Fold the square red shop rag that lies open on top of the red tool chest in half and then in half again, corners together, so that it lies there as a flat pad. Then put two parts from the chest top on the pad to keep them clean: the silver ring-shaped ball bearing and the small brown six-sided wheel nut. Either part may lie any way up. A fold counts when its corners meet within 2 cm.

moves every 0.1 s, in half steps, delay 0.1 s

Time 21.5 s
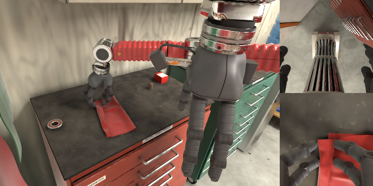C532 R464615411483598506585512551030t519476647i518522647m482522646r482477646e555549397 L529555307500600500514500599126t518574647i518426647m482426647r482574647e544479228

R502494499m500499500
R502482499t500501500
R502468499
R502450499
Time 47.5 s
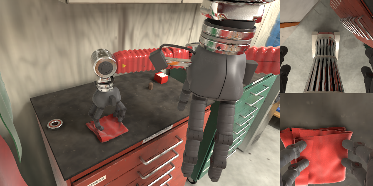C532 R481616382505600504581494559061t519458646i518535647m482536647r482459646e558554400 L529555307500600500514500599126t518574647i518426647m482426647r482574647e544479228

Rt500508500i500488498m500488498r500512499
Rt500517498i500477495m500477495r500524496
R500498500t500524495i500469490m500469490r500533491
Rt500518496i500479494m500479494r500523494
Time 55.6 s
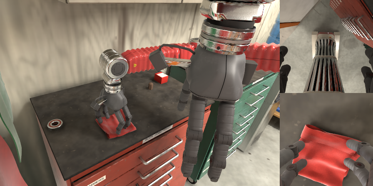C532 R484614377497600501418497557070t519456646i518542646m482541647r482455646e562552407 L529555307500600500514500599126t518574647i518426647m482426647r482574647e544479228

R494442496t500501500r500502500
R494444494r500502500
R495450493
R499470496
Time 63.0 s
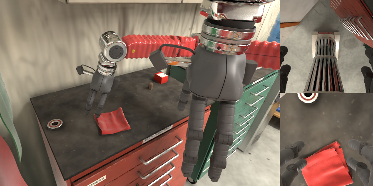C532 R467602385470595504506498600075t519455647i518546647m482545647r482455647e563548408 L529555307500600500514500599126t518574647i518426647m482426647r482574647e544479228

R494496502498510507500
hold
hold
R513500502504480494500t500502500i500498500m500499500r500502500
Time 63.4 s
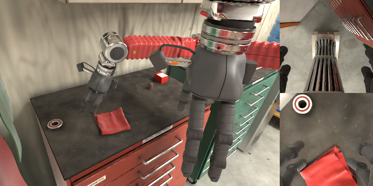C532 R465601386466594505514500599075t519455647i518546647m482545647r482455647e563549409 L529555307500600500514500599126t518574647i518426647m482426647r482574647e544479228

R522504501507460491500t500505500i500495500m500495500r500505500
R526504501509452488500
R528504501508448487500t500505500i500495500m500495500r500505500
R525502500508450487500t500504500i500495500m500495500r500504500
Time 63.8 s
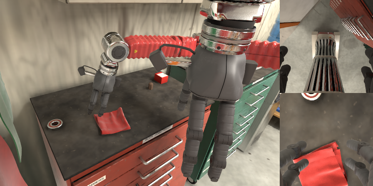C532 R469603386472596501487495599066t519460647i518542647m482541647r482459647e564548410 L529555307500600500514500599126t518574647i518426647m482426647r482574647e544479228

R525504500509450488500i500495500m500495500r500505500
R525504500509450488500t500511498i500484497m500484497r500516497
R526504501509450488500t500501500i500499500m500499500r500501500
R526504501508452487500
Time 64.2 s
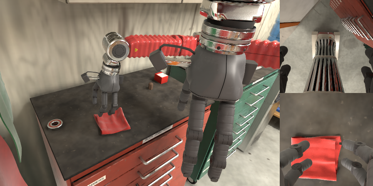C532 R475604386480598498451492587049t519467646i518532646m482531646r482469646e565548411 L529555307500600500514500599126t518574647i518426647m482426647r482574647e544479228

R525504500508450487500t500495501
R523504500509452488500
R525504500509450488500
R527504499508450487500
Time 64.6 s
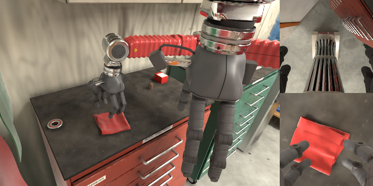C532 R480606386490599499423492563058t519463647i518537647m482536647r482464647e565547411 L529555307500600500514500599126t518574647i518426647m482426647r482574647e544479228

R523506498507454489500t500498500i500501500m500502500r500498500
R513518500504472494500i500502500
R505530502t500498500m500502500r500498500
R501532502501498497500
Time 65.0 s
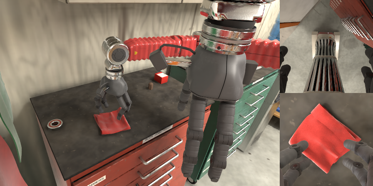C532 R484609386496600501409496540060t519462647i518538647m482538647r482462647e565547411 L529555307500600500514500599126t518574647i518426647m482426647r482574647e544479228

R500526500
R501522497
R502518499
R503514501
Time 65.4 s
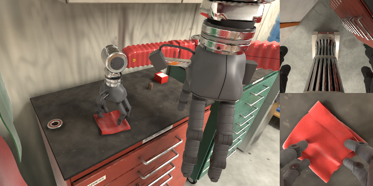C532 R483615386497600502408497540061t519461647i518539647m482538647r482462647e564550409 L529555307500600500514500599126t518574647i518426647m482426647r482574647e544479228

R501510502t500498500i500502500m500502500r500498500
R500504500i500503500m500503500r500497500
R498500501i500502500m500502500r500498500
R496500501499500498500t500496500i500504500m500504500r500496500
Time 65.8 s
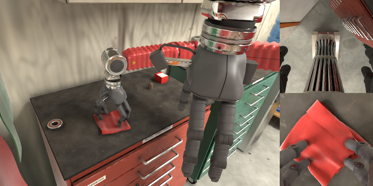C532 R483617387497600502408496540064t519460647i518540647m482540647r482460646e564551409 L529555307500600500514500599126t518574647i518426647m482426647r482574647e544479228

R496500501t500497500i500502500m500501500r500497500
R496500501t500494500i500505500m500504500r500494500
R498500501t500497500i500503500m500502500r500496501
R496500501t500494500i500507500m500505500r500493501
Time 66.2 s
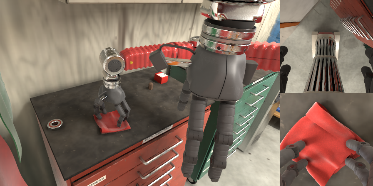C532 R482617387498600501408498540071t519456647i518542647m482542647r482456646e563551408 L529555307500600500514500599126t518574647i518426647m482426647r482574647e544479228

R496498501t500494500i500507500m500505500r500493501
R498494501501500502500t500494500i500507500m500504500r500494500
R502486499r500495500
R501470502t500499500i500502500m500503500r500495499
